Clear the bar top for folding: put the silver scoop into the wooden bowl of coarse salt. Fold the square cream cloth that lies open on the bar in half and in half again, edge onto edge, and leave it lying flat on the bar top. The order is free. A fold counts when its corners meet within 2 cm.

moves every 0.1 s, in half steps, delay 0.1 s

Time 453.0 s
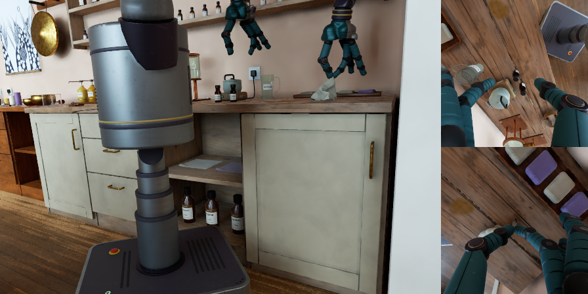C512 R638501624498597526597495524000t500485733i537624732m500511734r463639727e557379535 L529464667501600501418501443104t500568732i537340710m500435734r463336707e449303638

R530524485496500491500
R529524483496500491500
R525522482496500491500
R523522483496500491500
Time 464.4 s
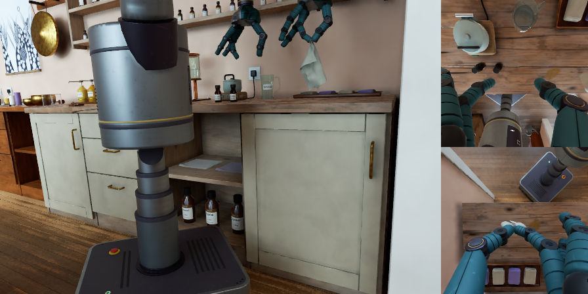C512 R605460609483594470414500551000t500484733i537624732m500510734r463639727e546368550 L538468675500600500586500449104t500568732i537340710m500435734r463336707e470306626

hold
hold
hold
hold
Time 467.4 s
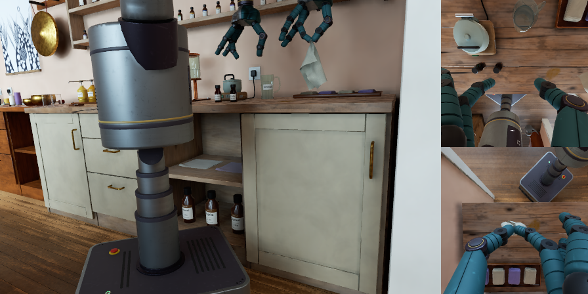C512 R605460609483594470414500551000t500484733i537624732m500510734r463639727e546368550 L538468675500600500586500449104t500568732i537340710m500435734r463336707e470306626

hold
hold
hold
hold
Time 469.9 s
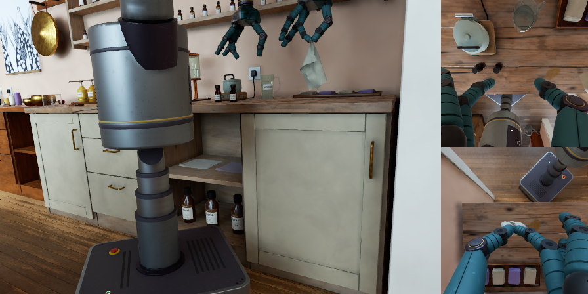C512 R605460609483594470414500551000t500484733i537624732m500510734r463639727e546368550 L538468675500600500586500449104t500568732i537340710m500435734r463336707e470306626

hold
hold
hold
hold
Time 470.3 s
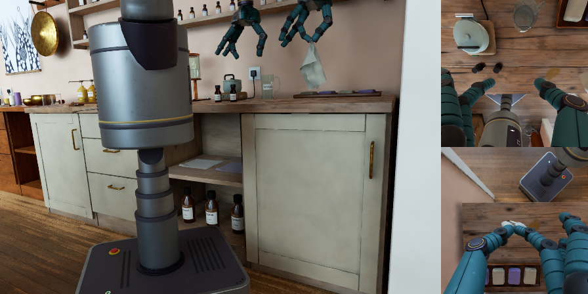C512 R605460609483594470414500551000t500484733i537624732m500510734r463639727e546368550 L538468675500600500586500449104t500568732i537340710m500435734r463336707e470306626

hold
hold
hold
hold
hold
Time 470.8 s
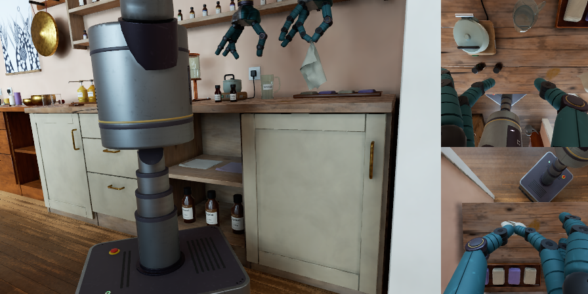C512 R605460609483594470414500551000t500484733i537624732m500510734r463639727e546368550 L538468675500600500586500449104t500568732i537340710m500435734r463336707e470306626

hold
hold
hold
hold
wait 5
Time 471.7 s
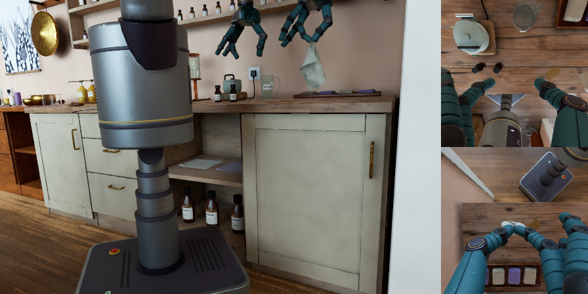C512 R605460609483594470414500551000t500484733i537624732m500510734r463639727e546368550 L538468675500600500586500449104t500568732i537340710m500435734r463336707e470306626

hold
hold
hold
hold
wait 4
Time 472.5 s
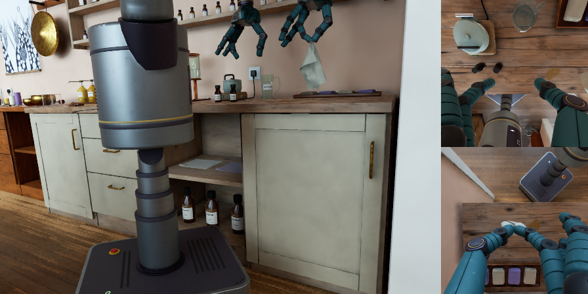C512 R605460609483594470414500551000t500484733i537624732m500510734r463639727e546368550 L538468675500600500586500449104t500568732i537340710m500435734r463336707e470306626

hold
hold
hold
hold
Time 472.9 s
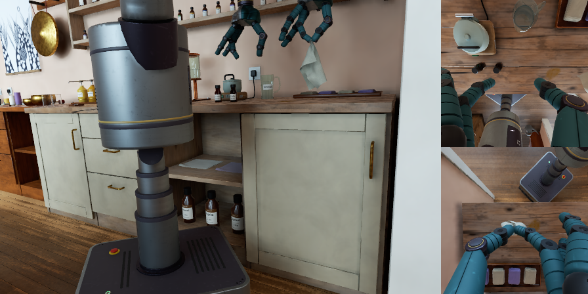C512 R605460609483594470414500551000t500484733i537624732m500510734r463639727e546368550 L538468675500600500586500449104t500568732i537340710m500435734r463336707e470306626

hold
hold
hold
hold
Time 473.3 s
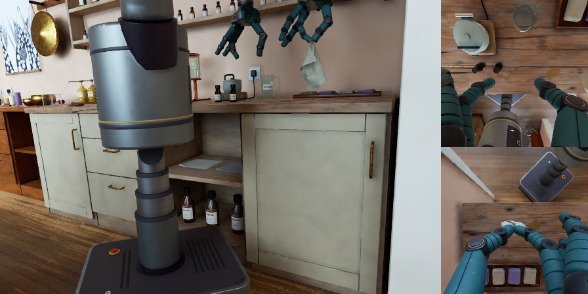C512 R605460609483594470414500551000t500484733i537624732m500510734r463639727e546368550 L538468675500600500586500449104t500568732i537340710m500435734r463336707e470306626

hold
hold
hold
hold
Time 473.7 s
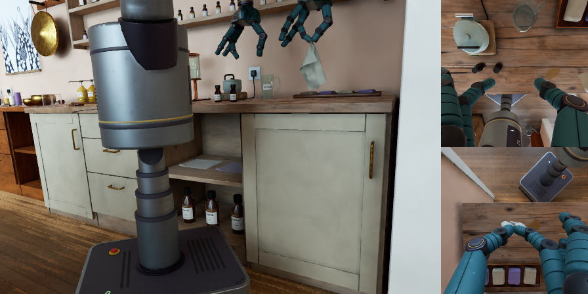C512 R605460609483594470414500551000t500484733i537624732m500510734r463639727e546368550 L538468675500600500586500449104t500568732i537340710m500435734r463336707e470306626

hold
hold
hold
hold
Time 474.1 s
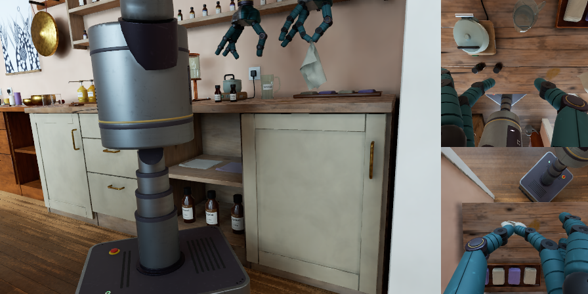C512 R605460609483594470414500551000t500484733i537624732m500510734r463639727e546368550 L538468675500600500586500449104t500568732i537340710m500435734r463336707e470306626

hold
hold
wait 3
R504500509503500497500
R513502522507500494500
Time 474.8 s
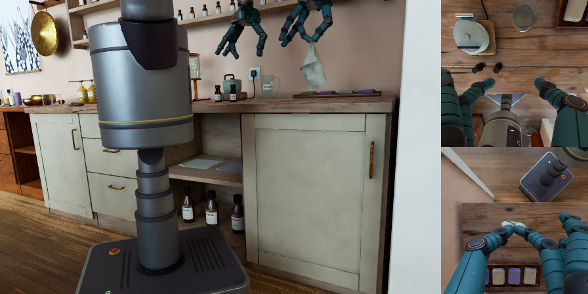C512 R605460609483594471414500551000t500484733i537624732m500510734r463639727e546368550 L538468675500600500586500449104t500568732i537340710m500435734r463336707e470306626

R517502529509498494500
R517502529509498494500
R516504527509500494500
R518504525509500494500
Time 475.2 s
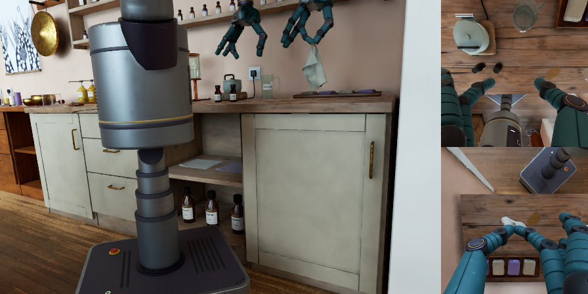C512 R610462617487596477414500550000t500484733i537624732m500510734r463639727e546372554 L538468675500600500586500449104t500568732i537340710m500435734r463336707e469306626

R515508519509500494500
R507514511509500494500
R497520495
R490520482
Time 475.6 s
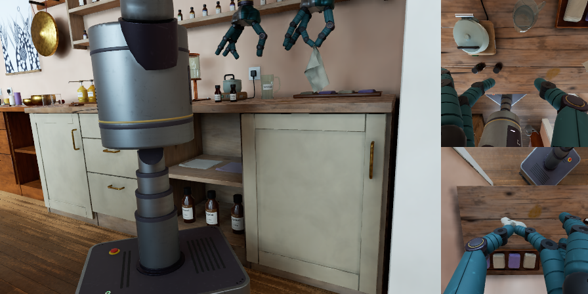C512 R612465620489598481414500550000t500484733i537624732m500510734r463639727e546371553 L538468675500600500586500449104t500568732i537340710m500435734r463336707e469306626

R487520476
R485518477
R484518475
R486518474502500500500
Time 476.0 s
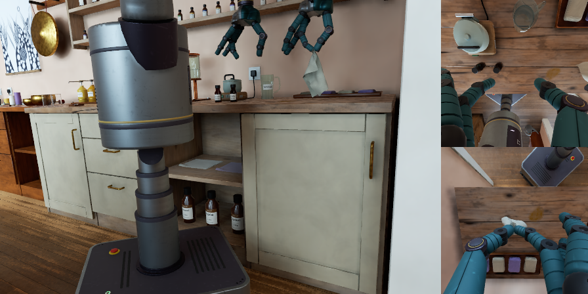C512 R610470617490598481414501550000t500484733i537624732m500510734r463639727e548367547 L538468675500600500586500449104t500568732i537340710m500435734r463336707e470306626

R484518473
R484520473504500501500
R483522471504500501500
R483522469504500499500
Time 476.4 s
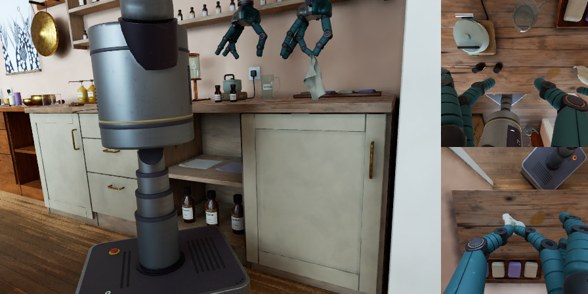C512 R607475611491598483414501550000t500484733i537624732m500510734r463639727e549363540 L538468675500600500586500449104t500568732i537340710m500435734r463336707e470306626

R480522467506500499500
R480520467506500499500
R480520467506500499500
R480522467506500499500
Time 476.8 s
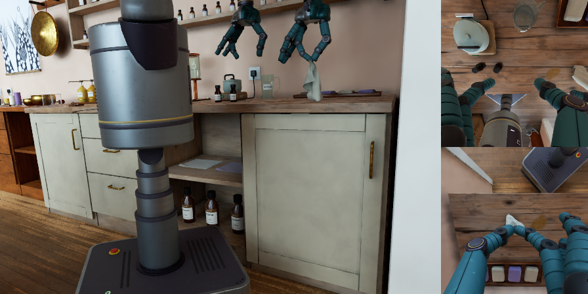C512 R603482604494599486414502550000t500484733i537624732m500510734r463639727e549356529 L538468675500600500586500449104t500568732i537340710m500435734r463336707e470306627

R481522469
R481522469504500501500
R480522467506500499500
R480522467506500499500
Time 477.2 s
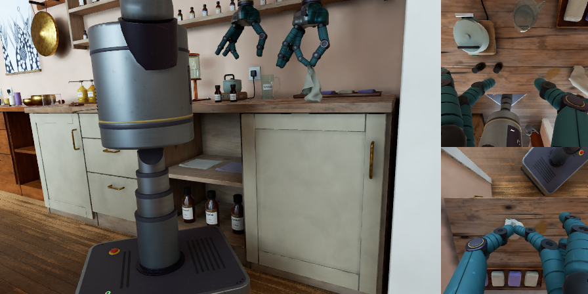C512 R600487599495599489414501550000t500484733i537624732m500510734r463639727e549353524 L538468675500600500586500449104t500568732i537340710m500435734r463336707e470306627

R481518469506500499500
R484514475
R491506486
R497500495
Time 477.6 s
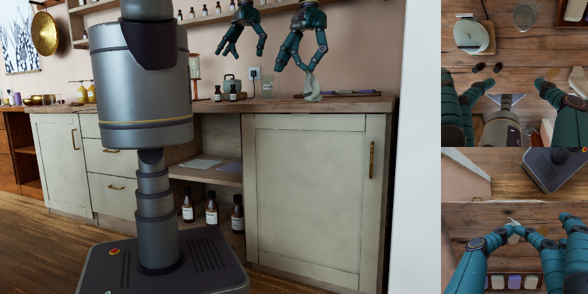C512 R597492594497600492414501550000t500484733i537624732m500510734r463639727e549350517 L538468675500600500586500449104t500568732i537340710m500435734r463336707e470306627

hold
hold
hold
hold
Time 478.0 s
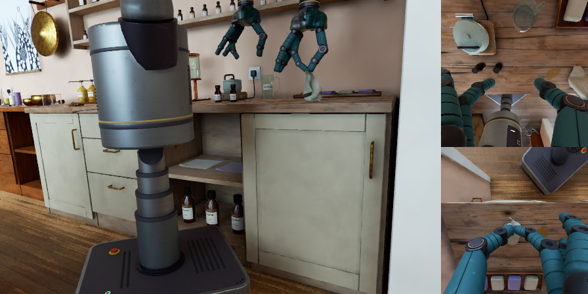C512 R597492594496600492414500550000t500484733i537624732m500510734r463639727e549350517 L538468675500600500586500449104t500568732i537340710m500435734r463336707e470306627

hold
hold
hold
hold
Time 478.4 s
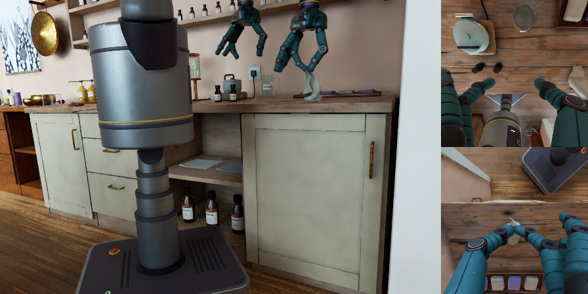C512 R597492594496600492414500550000t500484733i537624732m500510734r463639727e549350517 L538468675500600500586500449104t500568732i537340710m500435734r463336707e470306627

hold
hold
hold
hold
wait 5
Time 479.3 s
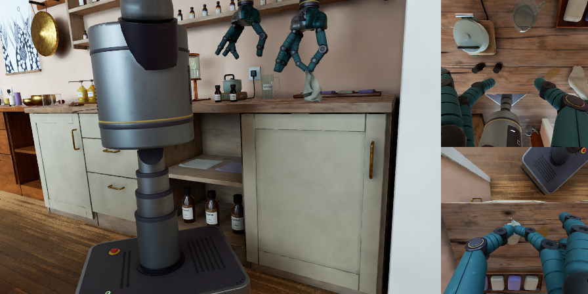C512 R597492594496600492414500550000t500484733i537624732m500510734r463639727e549350517 L538468675500600500586500449104t500568732i537340710m500435734r463336707e470306627

hold
hold
hold
hold
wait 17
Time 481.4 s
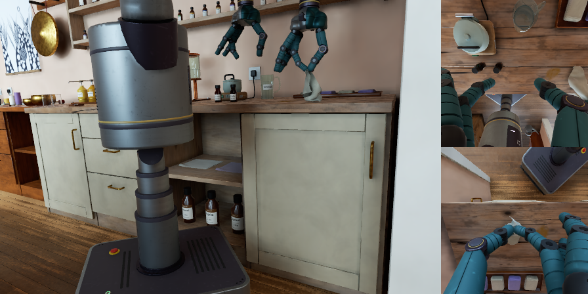C512 R597492594496600492414500550000t500484733i537624732m500510734r463639727e549350517 L538468675500600500586500449104t500568732i537340710m500435734r463336707e470306627

hold
hold
hold
hold
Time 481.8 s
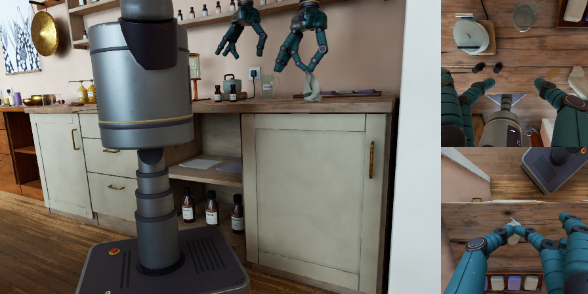C512 R597492594496600492414500550000t500484733i537624732m500510734r463639727e549350517 L538468675500600500586500449104t500568732i537340710m500435734r463336707e470306627

hold
hold
hold
hold
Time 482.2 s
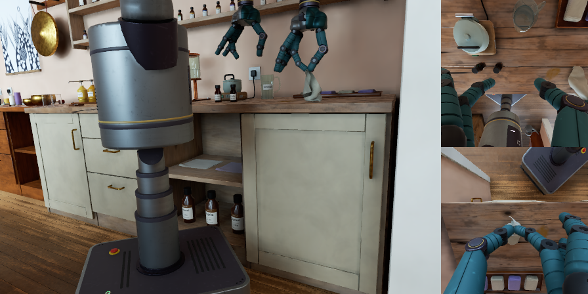C512 R597492594496600492414500550000t500484733i537624732m500510734r463639727e549350517 L538468675500600500586500449104t500568732i537340710m500435734r463336707e470306627

hold
hold
hold
hold
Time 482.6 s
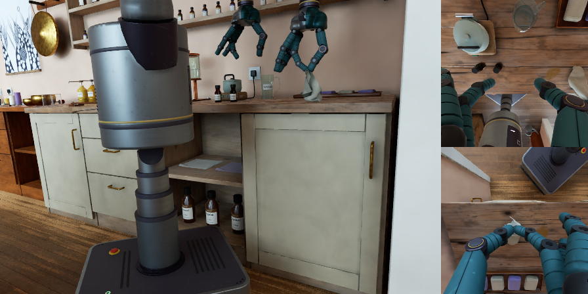C512 R597492594496600492414500550000t500484733i537624732m500510734r463639727e549350517 L538468675500600500586500449104t500568732i537340710m500435734r463336707e470306627

hold
hold
hold
hold
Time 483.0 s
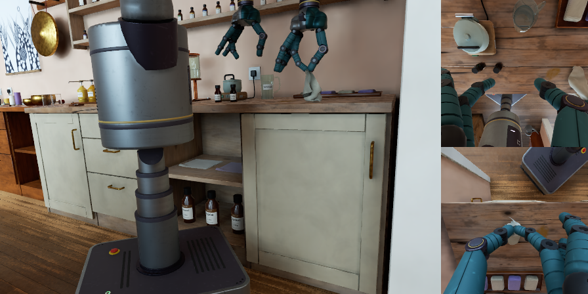C512 R597492594496600492414500550000t500484733i537624732m500510734r463639727e549350517 L538468675500600500586500449104t500568732i537340710m500435734r463336707e470306627

hold
hold
hold
hold
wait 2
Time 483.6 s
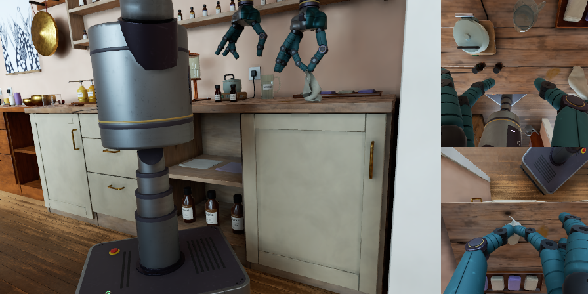C512 R597492594496600492414500550000t500484733i537624732m500510734r463639727e549350517 L538468675500600500586500449104t500568732i537340710m500435734r463336707e470306627

hold
hold
hold
hold
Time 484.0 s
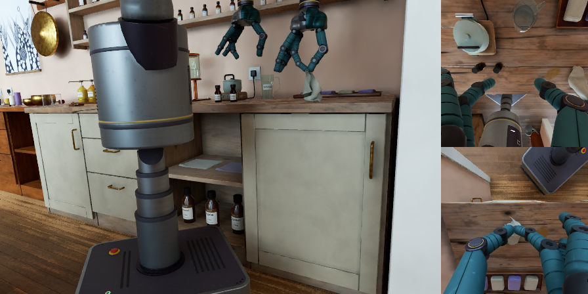C512 R597492594496600492414500550000t500484733i537624732m500510734r463639727e549350517 L538468675500600500586500449104t500568732i537340710m500435734r463336707e470306627

hold
hold
hold
hold
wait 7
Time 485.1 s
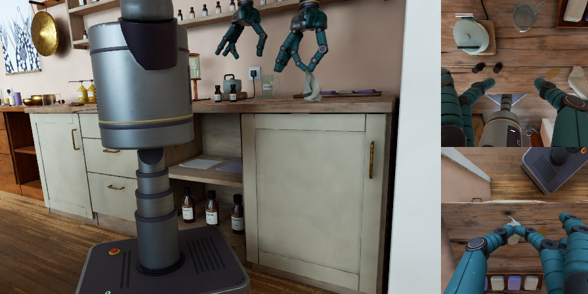C512 R597492594496600492414500550000t500484733i537624732m500510734r463639727e549350517 L538468675500600500586500449104t500568732i537340710m500435734r463336707e470306627

hold
hold
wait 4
R506480507498500500500
R515462519497500503500
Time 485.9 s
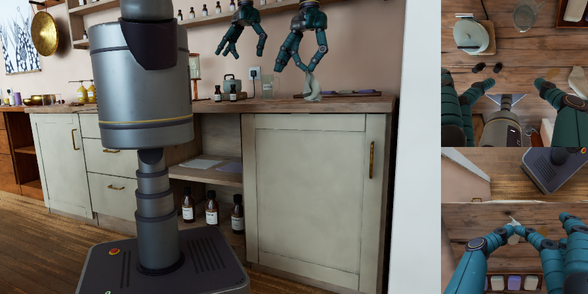C512 R597492594496600492414500550000t500484733i537624732m500510734r463639727e549350517 L538468675500600500586500449104t500568732i537340710m500435734r463336707e470306627

R521450528495500505500
R521452528493500504500
R520452526493502504500
R518452527493502504500
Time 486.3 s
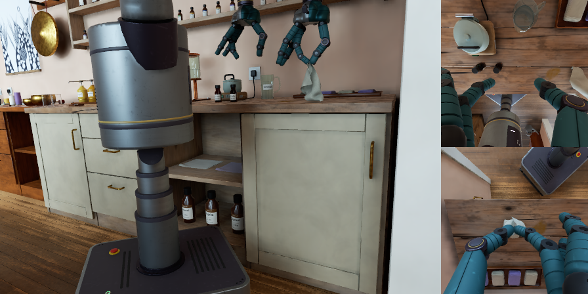C512 R601482600492599488414499550000t500484733i537624732m500510734r463639727e549353525 L538468675501600500586500449104t500568732i537340710m500435734r463336707e470306627

R520454526493500504500
R520456524492500502500
R517462521494500501500
R514468517496500499500
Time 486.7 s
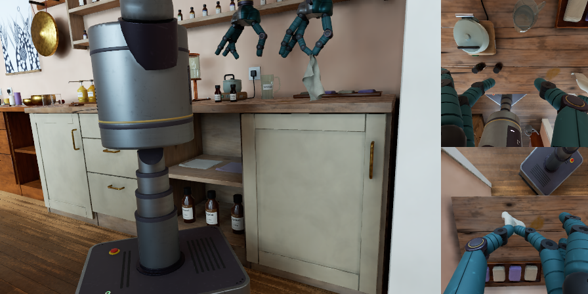C512 R606472606489598484414499551000t500484733i537624732m500510734r463639727e549358534 L538468675501600500586499449104t500568732i537340710m500435734r463336707e469306627

R514474515496500499500
R514472515496500499500
R514472515496500501500
R516472517
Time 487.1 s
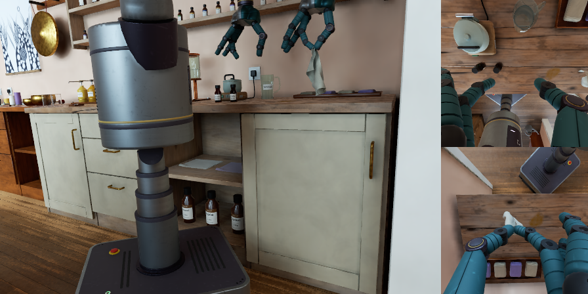C512 R609467610488597481414499551000t500484733i537624732m500510734r463639727e548363542 L538468675501600500586500449104t500568732i537340710m500435734r463336707e469306626

R516474517496500499500
R516474515
R514476515496498499500
R513478512
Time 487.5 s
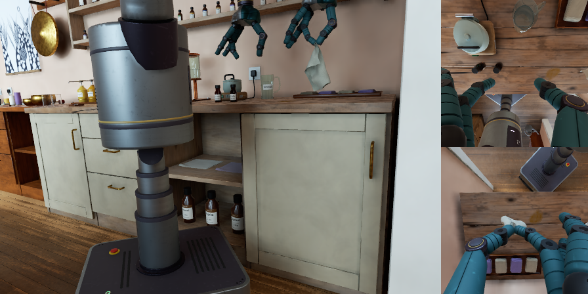C512 R613461614487597479414499551000t500484733i537624732m500510734r463639727e547370551 L538468675501600500586500449104t500568732i537340710m500435734r463336707e469306626

R506486507498500500500
hold
hold
hold
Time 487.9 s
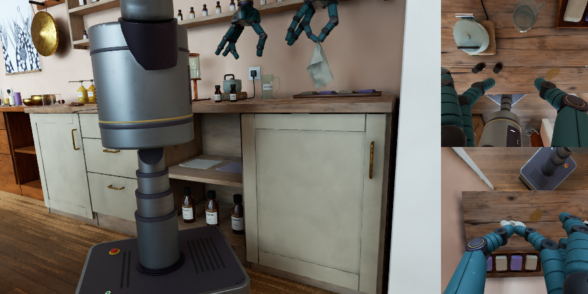C512 R614459616486597478414499551000t500484733i537624732m500510734r463639727e546375556 L538468675501600500586500449104t500568732i537340710m500435734r463336707e469306626

R495496495500500498500
hold
R497496497
hold
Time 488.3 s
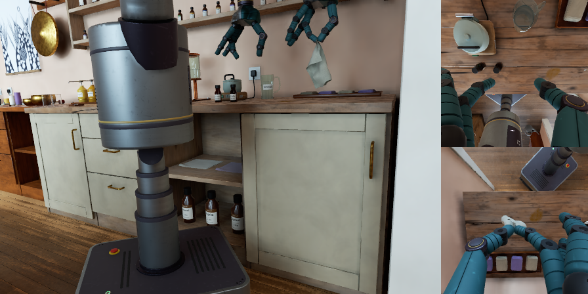C512 R614459616487597478414500551000t500484733i537624732m500510734r463639727e546374555 L538468675500600500586500449104t500568732i537340710m500435734r463336707e470306627

hold
hold
hold
hold
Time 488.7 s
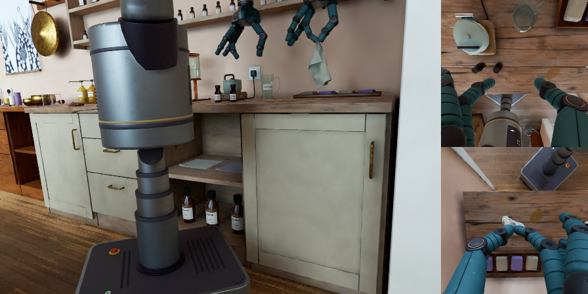C512 R614459616487597478414500551000t500484733i537624732m500510734r463639727e546374556 L538468675500600500586500449104t500568732i537340710m500435734r463336707e470306626

hold
R495496495
hold
R497496495
